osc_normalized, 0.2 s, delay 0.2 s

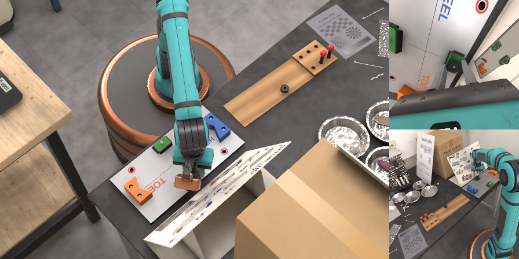R 434 -460 50, 0 0 -100, 93 36 0, 36. Camera 861 -1051 1528, -29 42 -86, 85 52 -4

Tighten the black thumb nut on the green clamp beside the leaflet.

[0.000, 0.000, 0.000, 0.000, 0.000, 0.000, 1.00]
